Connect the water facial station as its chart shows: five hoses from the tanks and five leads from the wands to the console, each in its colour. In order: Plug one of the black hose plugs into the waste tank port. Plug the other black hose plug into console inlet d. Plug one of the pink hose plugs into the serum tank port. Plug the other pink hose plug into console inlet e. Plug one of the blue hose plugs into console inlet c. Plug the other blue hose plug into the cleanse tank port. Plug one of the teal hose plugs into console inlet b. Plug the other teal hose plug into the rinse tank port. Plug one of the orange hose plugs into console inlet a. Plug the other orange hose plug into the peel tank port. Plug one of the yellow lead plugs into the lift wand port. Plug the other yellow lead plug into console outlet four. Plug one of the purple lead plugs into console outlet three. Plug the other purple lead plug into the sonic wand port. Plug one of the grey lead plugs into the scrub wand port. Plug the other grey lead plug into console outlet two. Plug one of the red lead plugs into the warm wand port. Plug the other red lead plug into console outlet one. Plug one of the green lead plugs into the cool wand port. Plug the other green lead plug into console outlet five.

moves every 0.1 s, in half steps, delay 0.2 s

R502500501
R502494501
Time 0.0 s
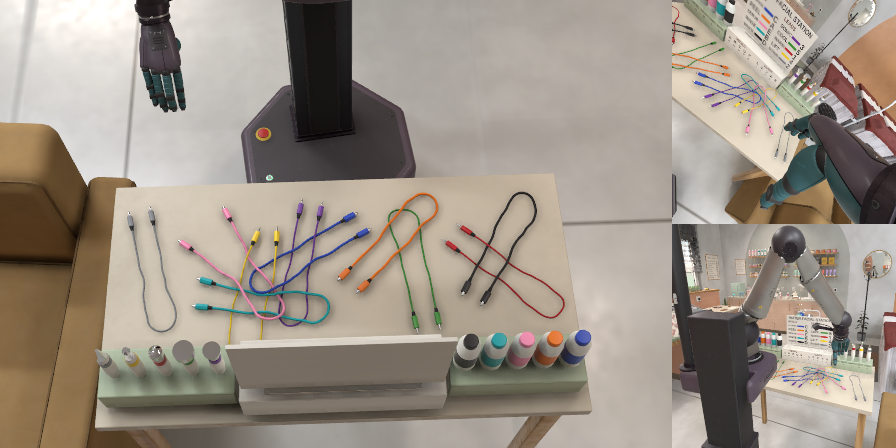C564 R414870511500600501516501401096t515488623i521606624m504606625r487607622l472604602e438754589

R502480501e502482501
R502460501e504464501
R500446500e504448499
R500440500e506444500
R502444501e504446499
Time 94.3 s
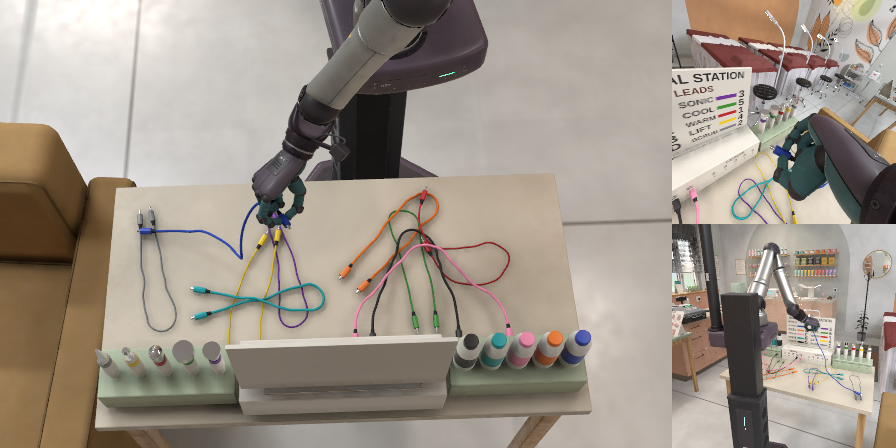C564 R473869430507592460415484450000t518536606i518558608m507545563r490542556l478542551e525746462

R598622463499532504500e661634470
R597620460499530504500e658632499
R597620460499530504500e648628519
R595618459497530503500e629622531
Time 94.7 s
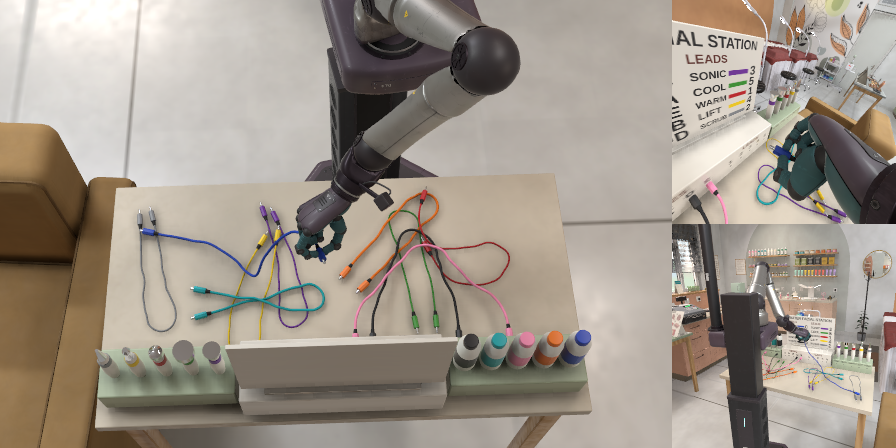C564 R489891422497591459408482466000t518536606i518558608m507545563r490542556l478542551e551769449

R595616459497530501500e592610526
R595618459499528502500e545592505
R591618460500528500500e502582482
R582614461502528501500e474580465
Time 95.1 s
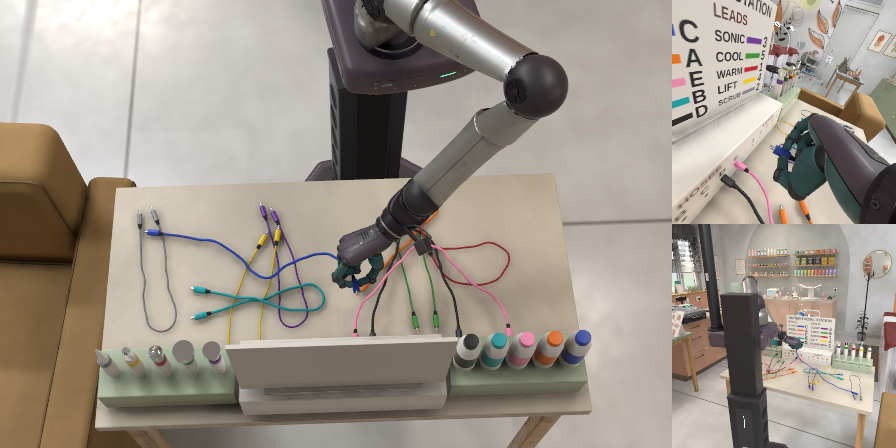C564 R505911415488590459404479482000t518536606i518558608m507545563r490542556l478542551e573791452

R561598464502522501500
R542580466502516501500t502520487i505479486r500501499
R523560470
R510544472
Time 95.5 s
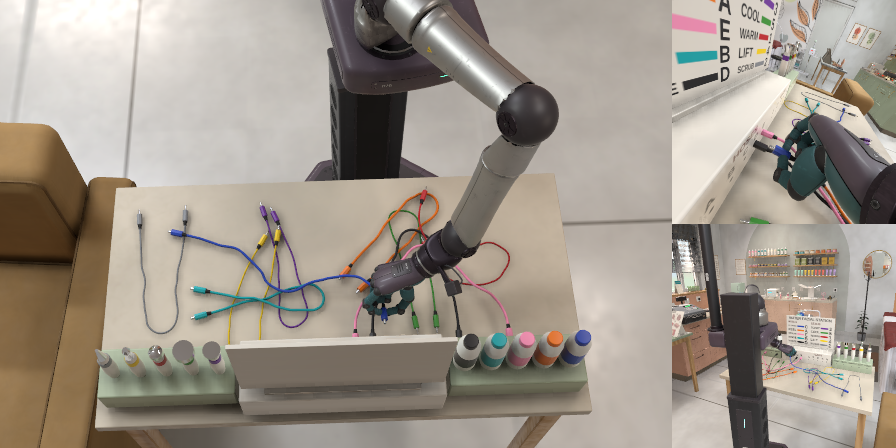C564 R519930408481591462402478496000t518536606i518558608m507545563r490542556l478542551e572805448

R503526480
hold
hold
R497500501
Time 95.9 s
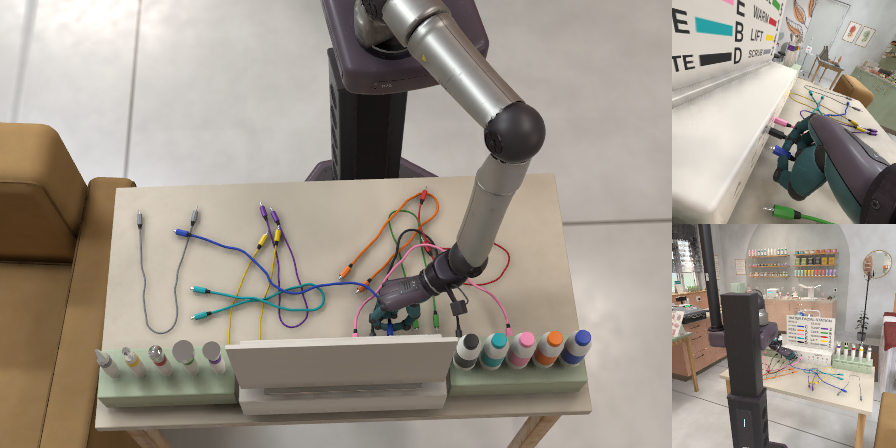C564 R521937403480591463402478498000t518536606i518558608m507545563r490543556l478542551e568813445

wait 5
R496498501
hold
hold
hold
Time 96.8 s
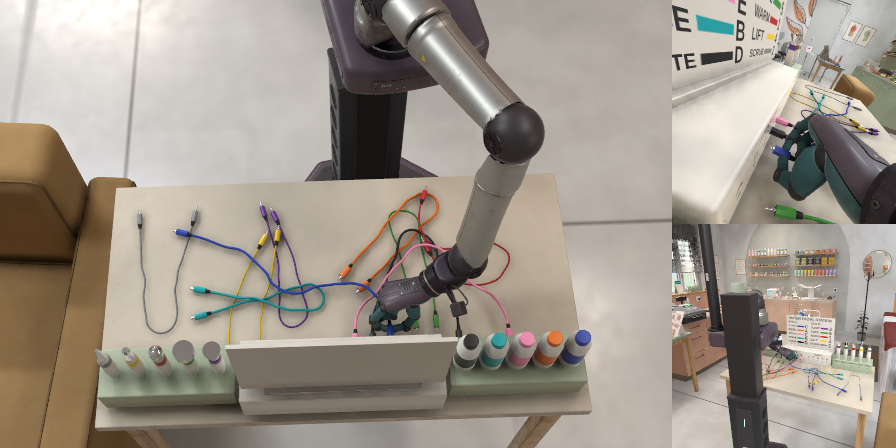C564 R521938403480591463402478498000t518536606i518558608m507545563r490543556l478542551e568813445

hold
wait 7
R498500499502500501500
R499500496504500499500
R498500493
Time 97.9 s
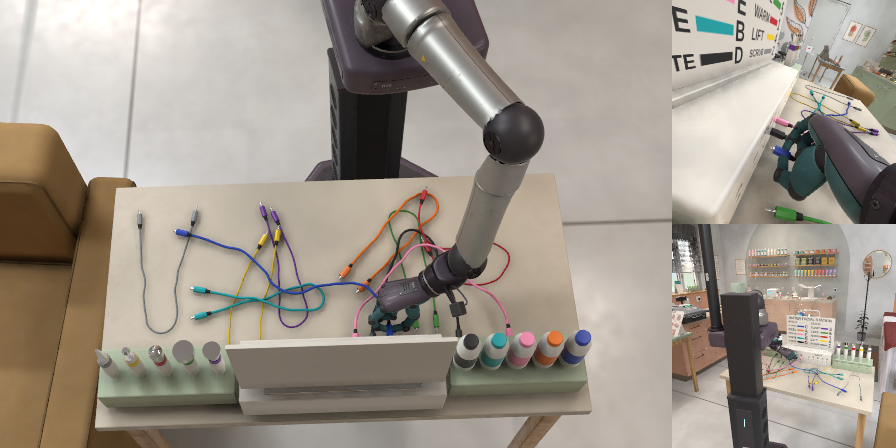C564 R521938403480591463402478498000t518536606i518558608m507545563r490543556l478542551e568813445

R499498491
R497498490
R497496490
R497496490
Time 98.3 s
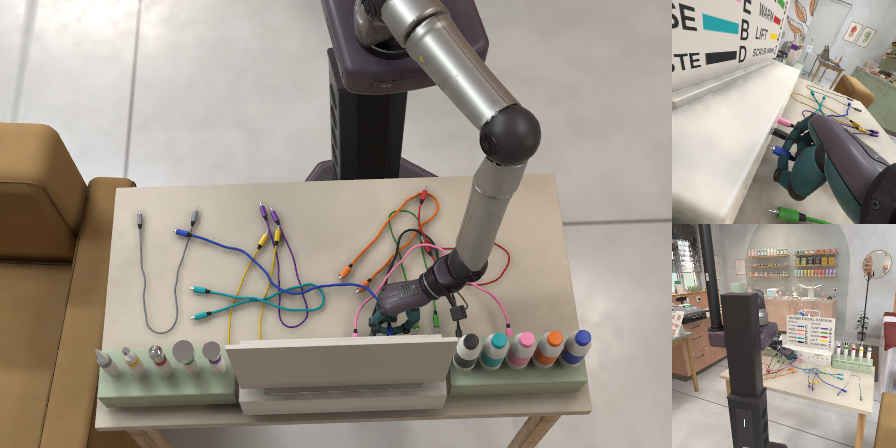C564 R521938401481591464402478498000t518536606i518558608m507545563r490543556l478542551e567813444

R497494490
hold
hold
hold
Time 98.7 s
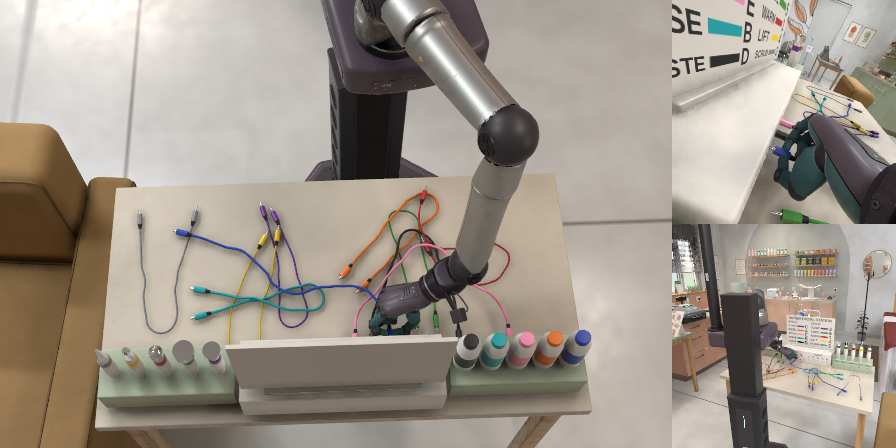C564 R521937400480591465402478498000t517536606i518558608m507545563r490543556l478542551e566813443

R499496491
R498494487
R499494485
R499494485
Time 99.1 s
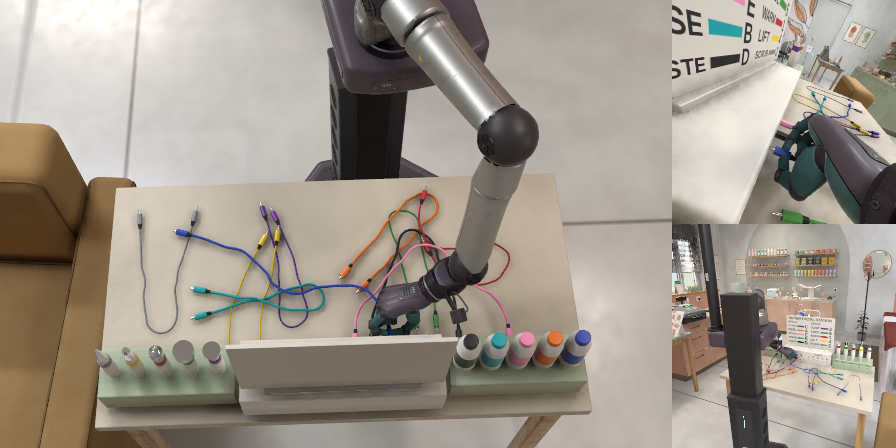C564 R521937400480591465402478498000t517536606i518558609m507545563r490543556l478542551e565813443

R500494483
R500494481
R503494480
R503496480
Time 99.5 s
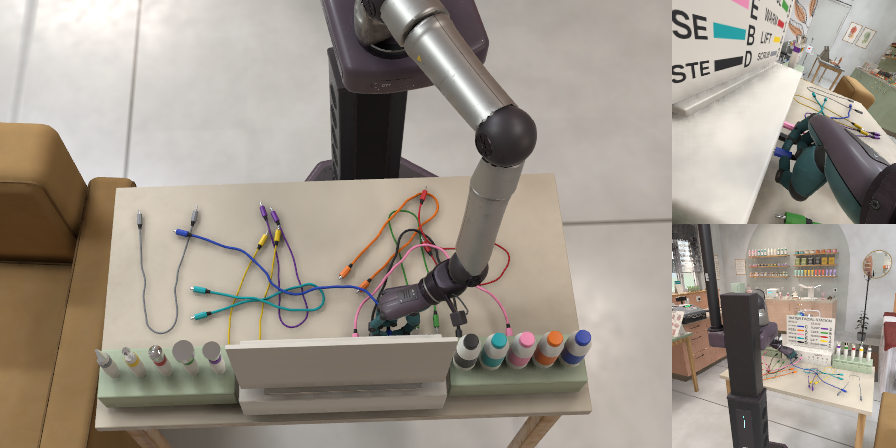C564 R521937399480592465402478498000t515536606i518558609m507545563r490543556l478542551e565813443

R502496484
hold
R501496490
R499496496
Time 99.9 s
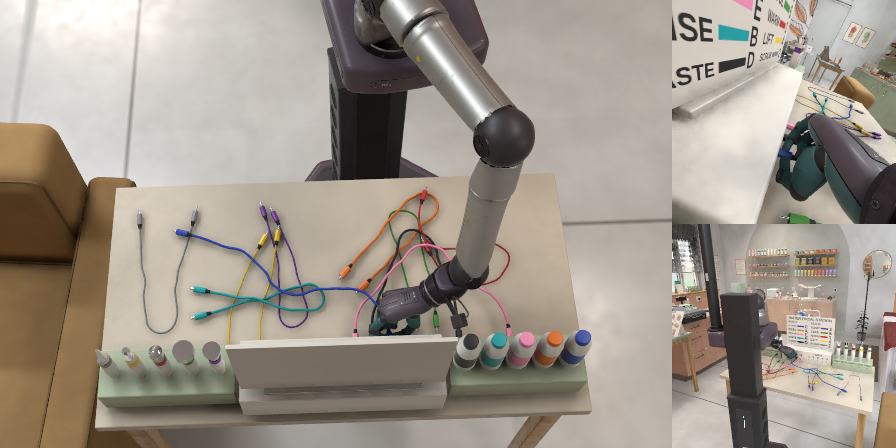C564 R521937398480592465402478498000t515536606i518558609m507545563r490543556l478542551e564813442

R499496502
R498496506
R498496506
hold
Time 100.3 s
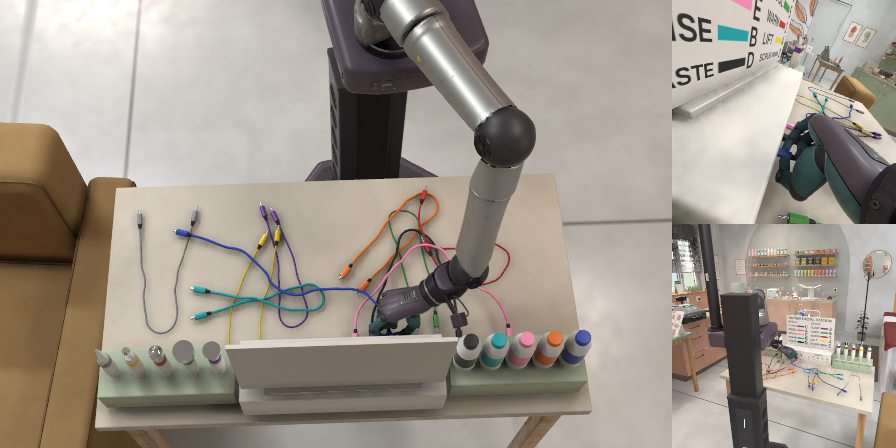C564 R521937398480591465402478498000t516536606i518558609m507545563r490543556l478542551e564813443

hold
Rt503516491i503484489
Rt501506497i501494497
Rt500499500i500501500
Rt500497500i499503500
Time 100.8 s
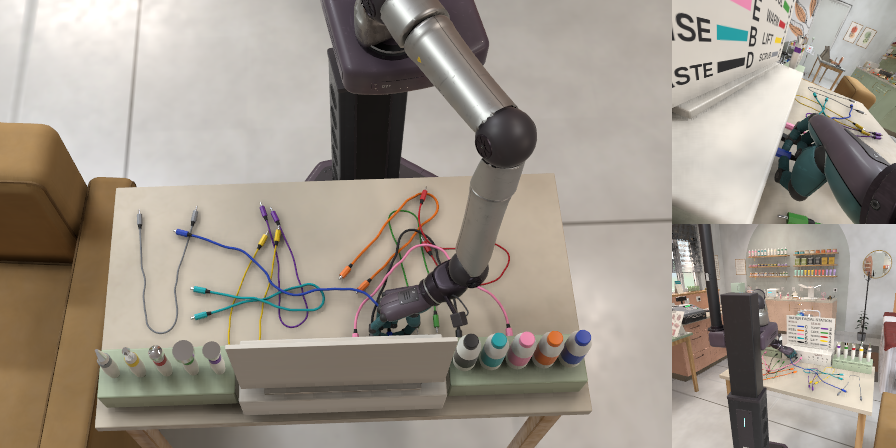C564 R521937398481591465402478498000t517536606i519558609m507545563r490543556l478542551e565812443

Rt499495500i499505500
Rt500491500i499509499m500499505r500498504l500499504
Rt500495500i499506499m500498507r500499504l500499503
Rt501498500m500499507r500498507l501498505
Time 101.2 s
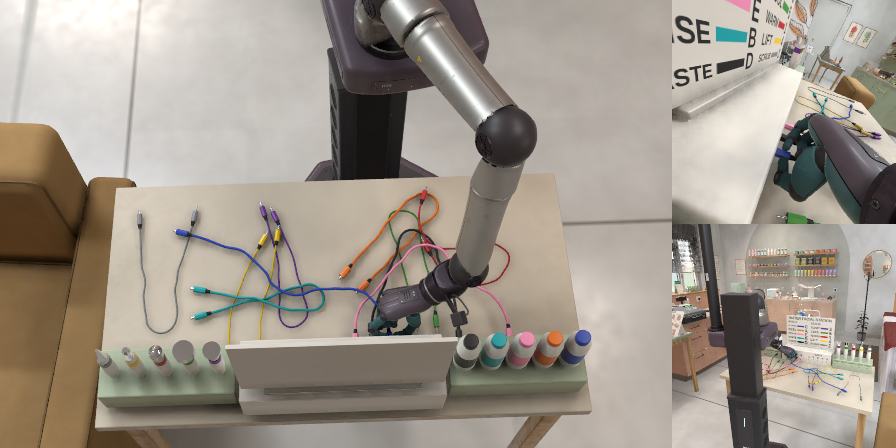C564 R521936398480591464402478498006t516532607i518561609m507545563r490543556l478542551e565812443

R499498504m500500506l500500503
R502482507i500499500r500501503l500500503
R504464514r500500502l500500502e512464508
R499448532501500492500m500500501r500500502e516438514
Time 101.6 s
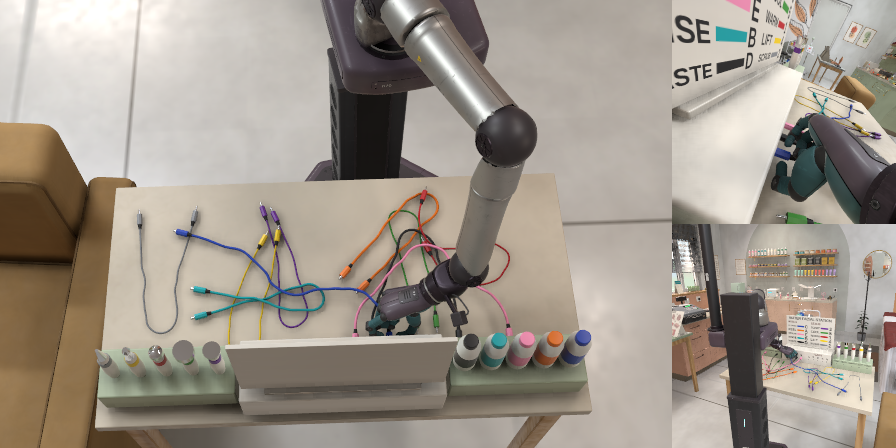C564 R521936399480591464402478498013t517527607i517567608m507543571r490540563l478540556e565812443

R486442552501506485500l501500501
R450444569499522485500l501500501
R414450580498542487500
R386458581498556489500l500499501
